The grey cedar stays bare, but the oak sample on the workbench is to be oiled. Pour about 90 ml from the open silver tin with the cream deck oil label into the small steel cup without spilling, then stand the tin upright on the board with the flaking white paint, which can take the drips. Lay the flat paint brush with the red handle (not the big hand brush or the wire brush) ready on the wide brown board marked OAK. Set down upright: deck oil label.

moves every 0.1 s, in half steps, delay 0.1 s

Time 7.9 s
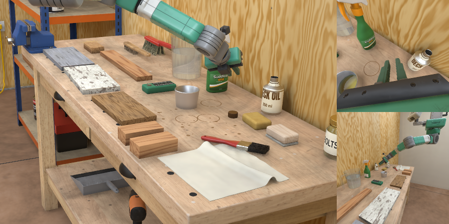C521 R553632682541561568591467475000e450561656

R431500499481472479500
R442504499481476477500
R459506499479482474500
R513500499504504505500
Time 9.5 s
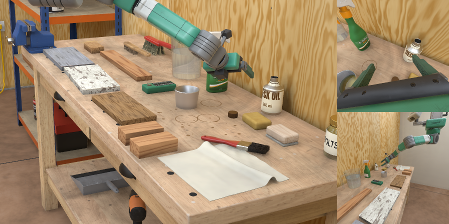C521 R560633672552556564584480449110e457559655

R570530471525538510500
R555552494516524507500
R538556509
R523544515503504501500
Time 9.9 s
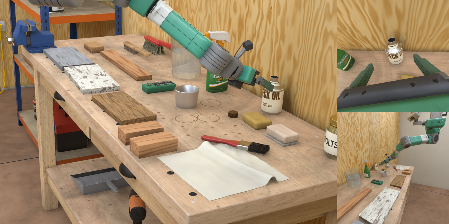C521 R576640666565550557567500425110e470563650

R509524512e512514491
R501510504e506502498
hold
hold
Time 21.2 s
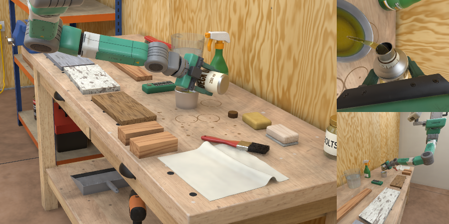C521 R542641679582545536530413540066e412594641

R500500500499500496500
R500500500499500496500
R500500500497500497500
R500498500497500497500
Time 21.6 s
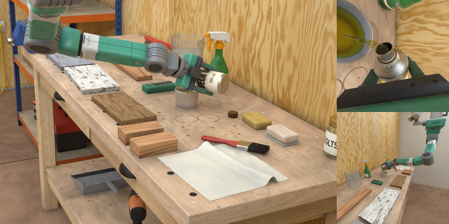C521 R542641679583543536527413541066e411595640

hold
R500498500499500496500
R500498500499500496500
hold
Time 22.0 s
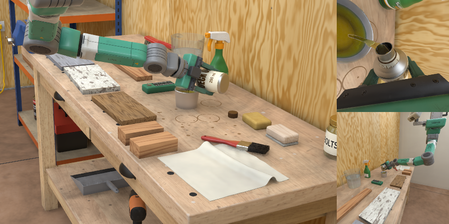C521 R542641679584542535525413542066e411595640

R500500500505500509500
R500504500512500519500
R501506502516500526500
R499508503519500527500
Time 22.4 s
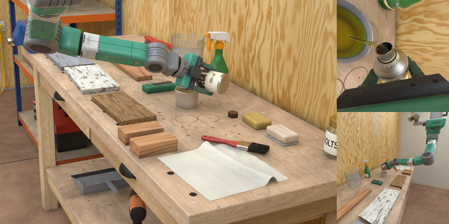C521 R542641679580546537532413538066e413592642

R498506501518500525500
R496506501516500526500
R495498504517500528500
R493488505517500528500
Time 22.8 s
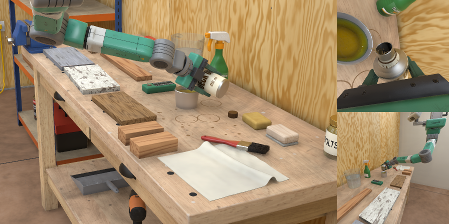C521 R541643680571555543548417527066e417586647

R491472505517500528500
R491462505516500526500
R495468504510500515500
hold
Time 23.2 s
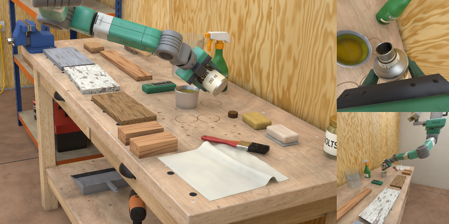C521 R539637681560562550563424518066e421576652

hold
hold
hold
hold
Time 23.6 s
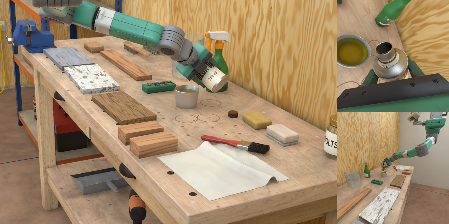C521 R539636681560562551563425517066e421576652

hold
hold
R501496502507500508500
R499492503513500517500
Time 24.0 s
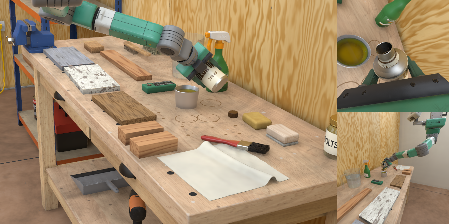C521 R539636681560562551564425517066e422575652

R499486503516500526500
R494484502520498531500
R494484502522498534500
R491484505522500534500
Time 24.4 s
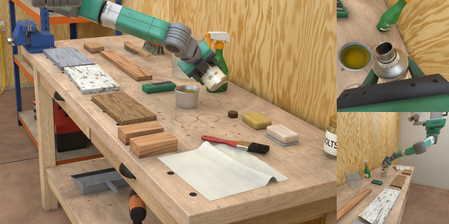C521 R538634681548565559576436509066e430567656

R480484514524502534500
R463486525523504532500
R436492540519508527500e479454506
R415498556515510522500e448454503
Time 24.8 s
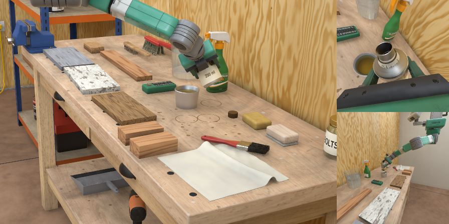C521 R533631685534564568589454498066e433559658

R399502565513514517500e424458497
R399502565511514511500e411462491
R397502565508514510500
R396504570509514512500
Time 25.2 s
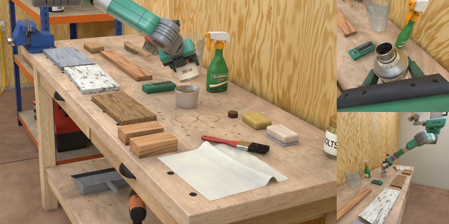C521 R514632697534562571593465486066e417551656

R395504573509514512500
R400504573511514511500
R401502572510514509500
R403500572510514509500
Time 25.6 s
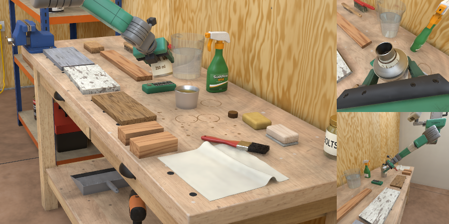C521 R493633712536560572593474475066e403546652

R404500569510514509500
R404500569512514508500
R404502569512514508500
R401506570512514508500
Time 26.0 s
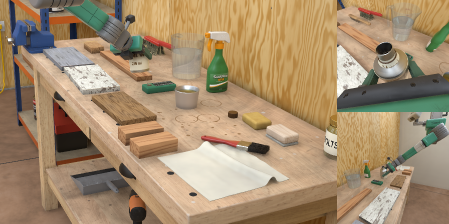C521 R474633726540557572591481464066e393545647

R403504570512514508500
R402502568514512508500
R400500569514512508500
R399502571513514506500
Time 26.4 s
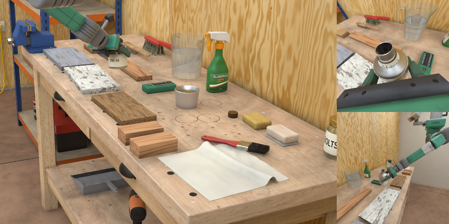C521 R454634740544553572588490454066e385553641

R399504571511514506500
R407510564511512506500
R436532544508506505500
R464556524505504502500
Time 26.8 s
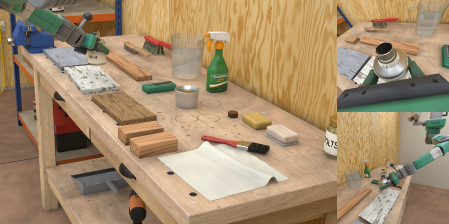C521 R434635753548550572584498445066e384569637

R492558507
R499546503
R501532502
R500524500
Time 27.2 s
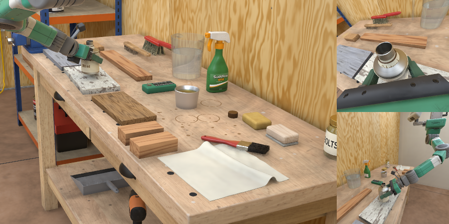C521 R432646755549549572583499444066e388579637

R502514499
hold
hold
R500500500
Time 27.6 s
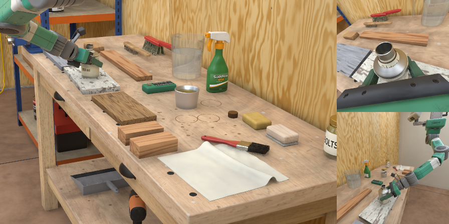C521 R432648755549549572583500444066e389580637

hold
hold
hold
hold
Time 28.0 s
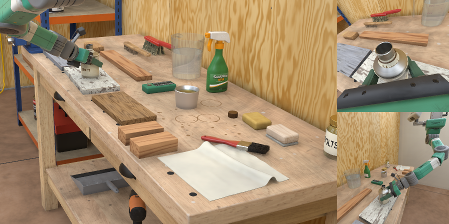C521 R432648755549549572583500444066e389580637

hold
hold
hold
R500500500500500500540
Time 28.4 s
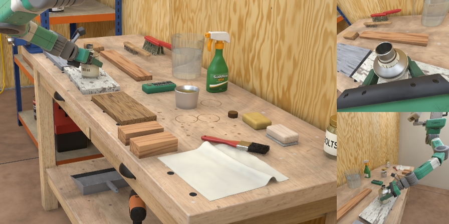C521 R432648755549549572583500444066e389580637

R500500500500500500540
R500500500500500500534
hold
hold
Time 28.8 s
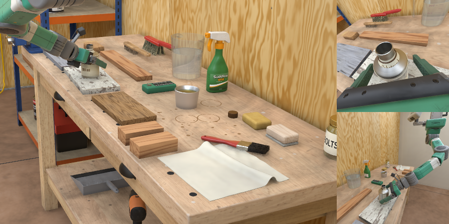C521 R432648755548549572583500444110e389580637

hold
R493492488
R487480473
R471458453
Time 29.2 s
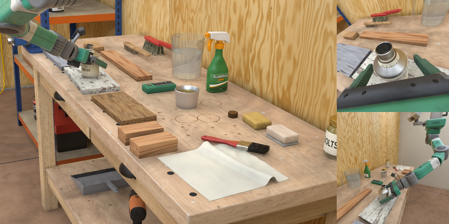C521 R431647754549549572583500444110e385578635

R465436443
R467416436498498501500
R483412429496494500500
R524440422489484500500
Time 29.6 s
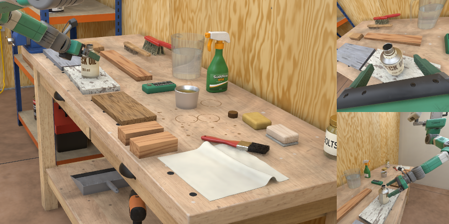C521 R425634742547550573584500446110e370560627

R561474412482474503500
R585494409477470502500e556358551
R588498411477466502500e569392551
R587506409478466504500e561442543
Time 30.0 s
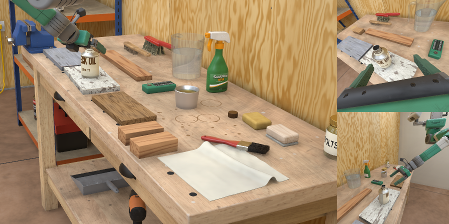C521 R437628725534559574592495462110e377533634

R591510407477466507500e549482537
R592512405476466505500e552500540
R592512405476466505500e571500550
R597508407478466504500
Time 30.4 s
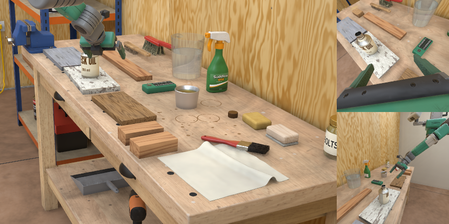C521 R454629706515570570599493486110e388531642

R598504409478466504500
R596506405475466503500
R595510401475466503500
R597512401477466500500
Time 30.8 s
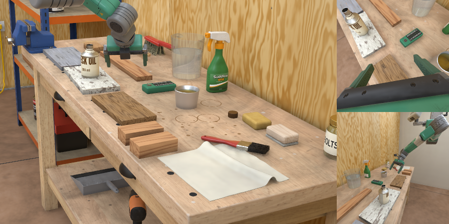C521 R471630690500579561600495507110e401533650

R599510402478466500494
R600508404479466495500e606544526
R603508400480466493495e606546519
R603504400481466490500e601546512
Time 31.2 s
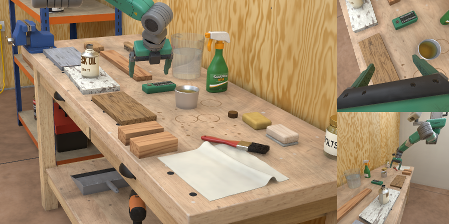C521 R493633668487588545594496534099e427543658

R602500398482466488495
R602500398483468485500
R599500402483468485495
R601500405482468486500e589540487
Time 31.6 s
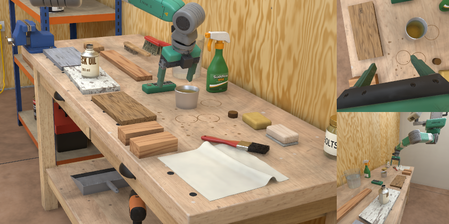C521 R513633647487594531583493555089e446553658

R601504405482466486494
R601504405483466485500
R602504403483466485495
R604502402483468485500e587536464
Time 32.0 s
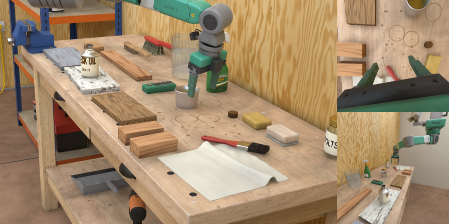C521 R533633628490598517567494574078e464562653

R602504403483468485495e585530459
R600514408483468485500e577532455
R589530421486472486500e566538455
R558562450490482491500e540546465
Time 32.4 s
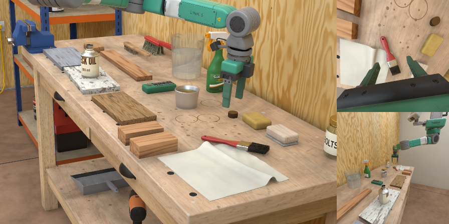C521 R554635609497600504548498588073e480568644

R526582477495492493500e514548475
R502574495499498496500
R498552501
R499528503
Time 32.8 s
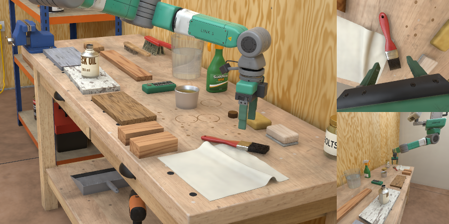C521 R559649604500600501542500591073e482576640

hold
hold
hold
hold
